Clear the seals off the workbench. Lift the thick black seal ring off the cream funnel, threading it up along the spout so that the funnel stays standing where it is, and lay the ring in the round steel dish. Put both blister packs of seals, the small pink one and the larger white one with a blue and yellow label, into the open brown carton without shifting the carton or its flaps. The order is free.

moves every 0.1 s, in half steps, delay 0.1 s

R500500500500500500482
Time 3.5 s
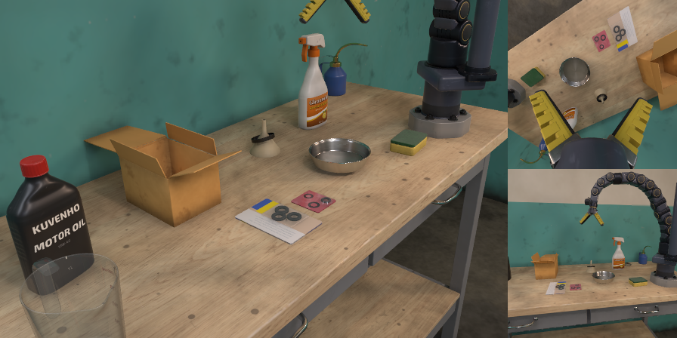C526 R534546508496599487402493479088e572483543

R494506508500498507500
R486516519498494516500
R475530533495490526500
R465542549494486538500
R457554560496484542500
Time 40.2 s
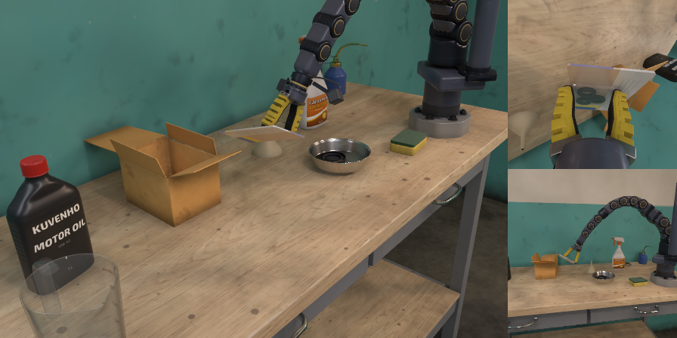C526 R503594494455585473433447448050e556519528

R439446494464542495500
R439448494464542495500
R440450493462542494500
R442454494462540494500
R440454493462540494500
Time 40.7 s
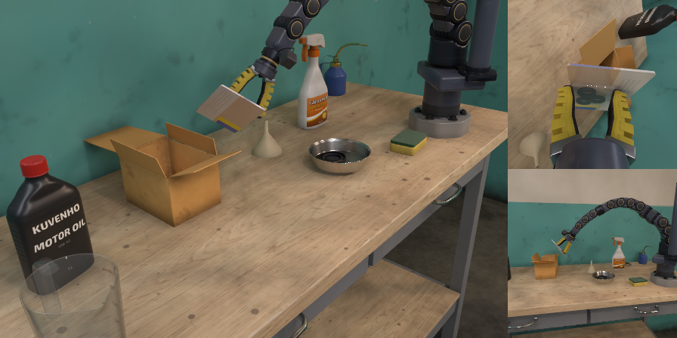C526 R484578492445575464418443505050e548517533

R440458493461540495500
R439460494461538498500
R440464493461536498500
R440470493460536497500
R443474489461534498500
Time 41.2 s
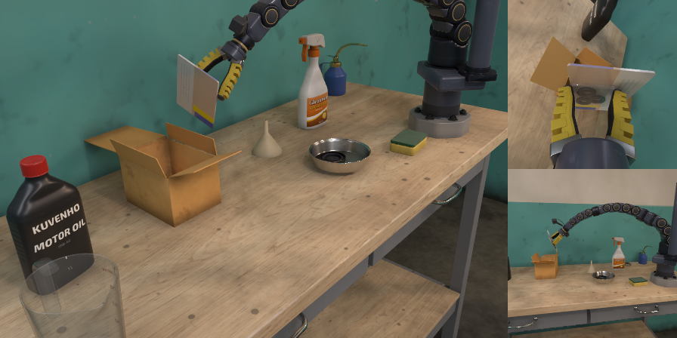C526 R469568490435564460425455549050e542521535

R443480492461532498500
R447484490462530501500e485556476
R458486496470524503500e494556475
R473492499482516501500e494556481
R485496496489508502500e495548486
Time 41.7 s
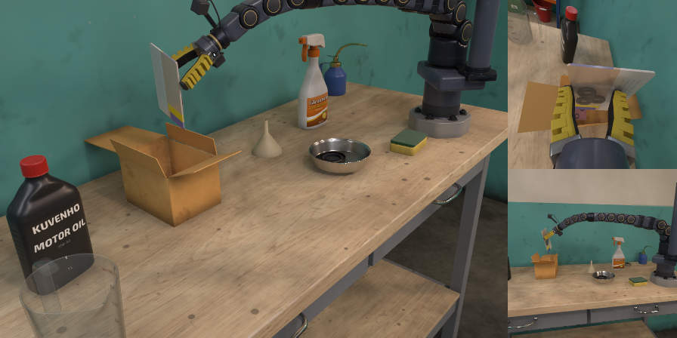C526 R455563489424552460443478579050e537537530

Re499524494
hold
R501500498498500499500
R500500500
hold
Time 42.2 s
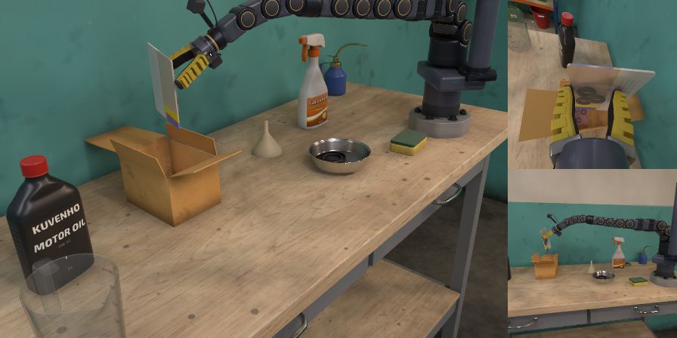C526 R454563488423550460445480581050e537540529

R502510497498502499500
R507528490496504495500
R507550490495504494500
R504568495
R501580498e503552492
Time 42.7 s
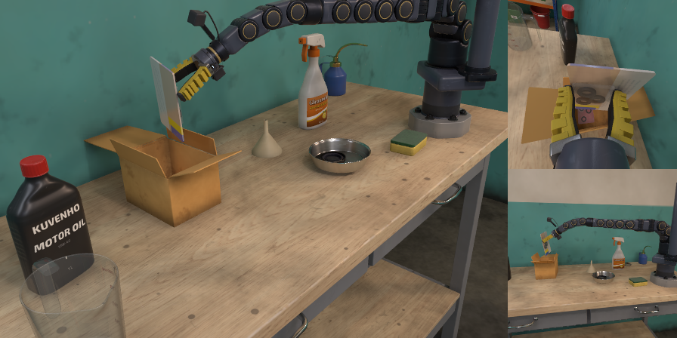C526 R455571487424552460446484583050e537543528

R500582500e503564492
R500582500
R500570500
R500560500e496536502
R500540500e496524502
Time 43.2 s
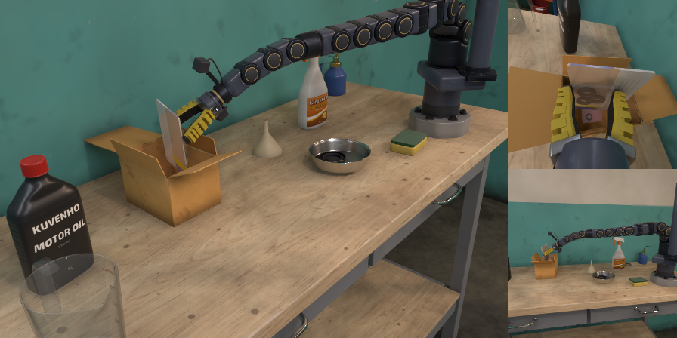C526 R455592487424552460446484583050e537558527

R500528500e499520502
R499524502e499522502
R500520500
hold
hold
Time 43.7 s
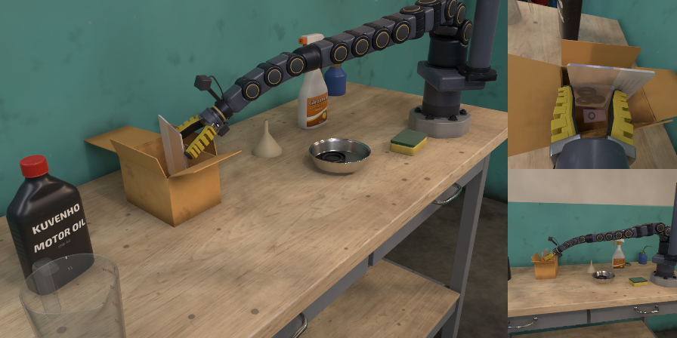C526 R455599487424552461446484583050e537564527

R500498500
hold
R500500500500500500514
hold
hold
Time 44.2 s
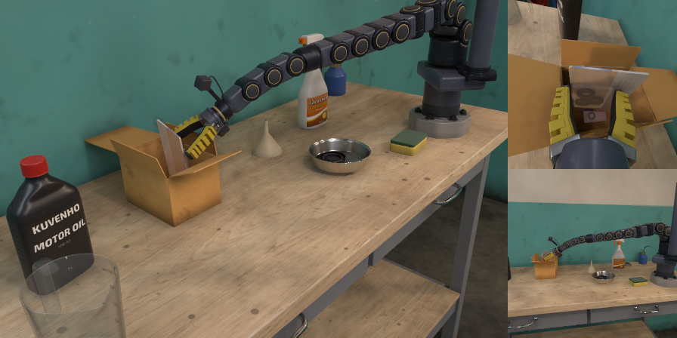C526 R455599487424551460446484583059e537564527

hold
hold
hold
R500472500
R502444501501500498500
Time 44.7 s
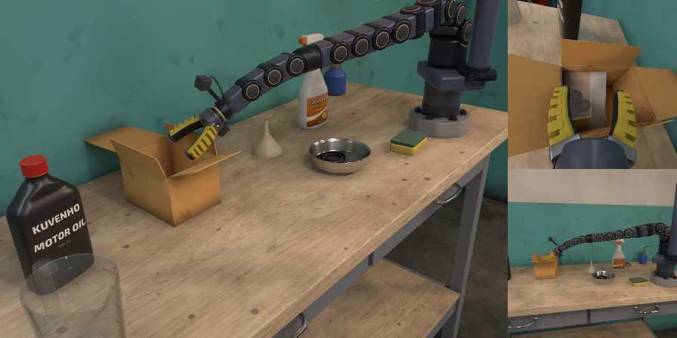C526 R455599487424552461446484583058e537564527

R516426509506500489500e514426495
R531418521510502480500e524404498
R550432530515500471500e526396505
R559448535518500466500e526408509
R551466531517500470500
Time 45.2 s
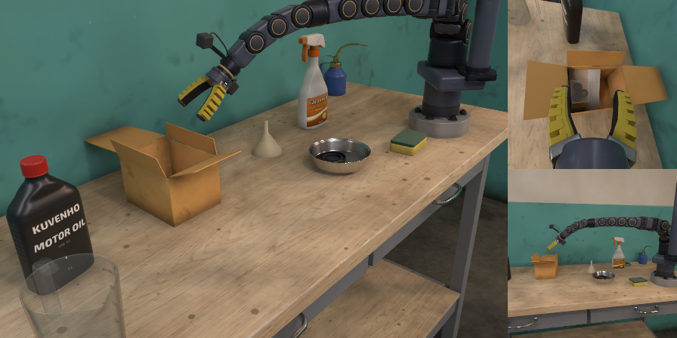C526 R463579492433566465444486581058e541542527

R536478522511502478500
R519490512507502488500
hold
hold
hold
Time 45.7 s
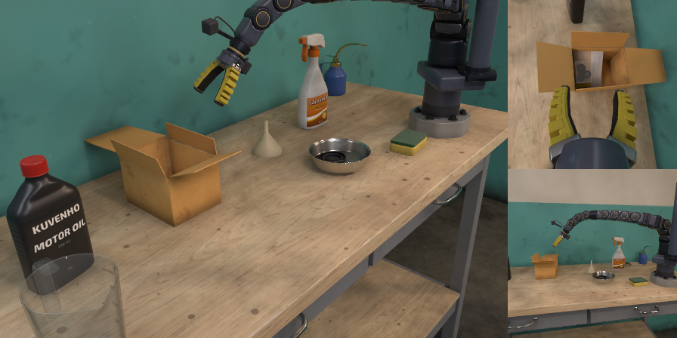C526 R470575496443577471442488581058e544531528

hold
hold
hold
hold
hold
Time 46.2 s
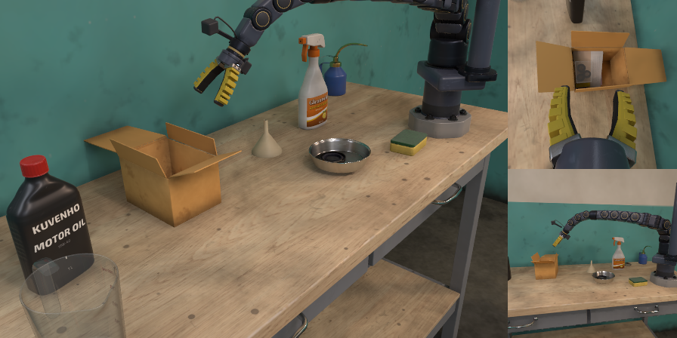C526 R470575496443577471442488581058e544532528

hold
hold
hold
hold
hold
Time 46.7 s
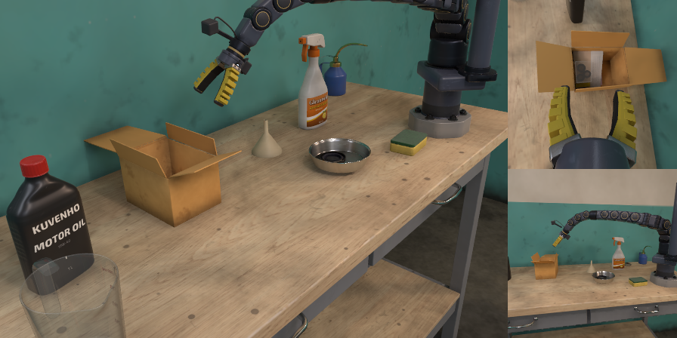C526 R470575496443577471442488581058e544532528

done
